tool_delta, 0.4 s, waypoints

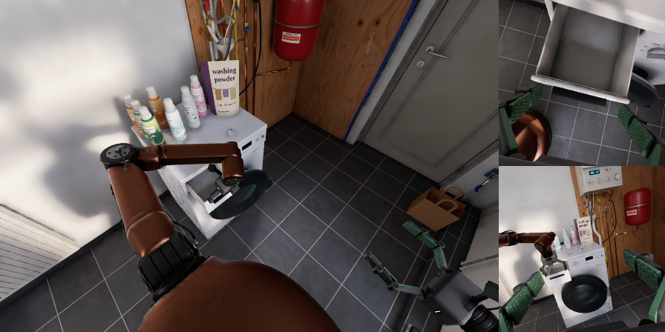R 353 523 178, -51 7 86, 86 -6 51, 138. L -121 804 487, -25 93 26, 73 0 69, 132. Camera 1650, 0 79 62, 100 0 0

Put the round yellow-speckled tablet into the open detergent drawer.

R500500500 L649569479486502534500
